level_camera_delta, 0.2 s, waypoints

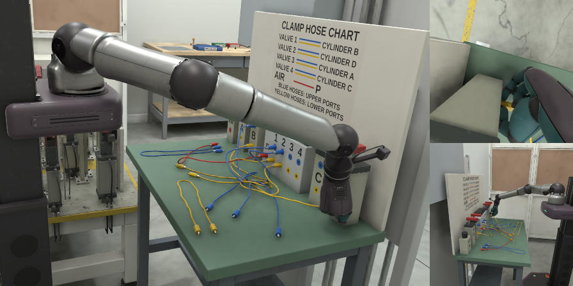R 348 485 960, 9 58 81, 14 79 -59, 3, tips 13 35 105, 18 61 110, 6 45 63, -10 43 56, -22 42 51. Base. Camera 1393, 2 33 94, 100 -7 0

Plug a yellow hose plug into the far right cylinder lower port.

R496493490499499499509t502493502i499507499m500498505r500498503l500499503 B500500500
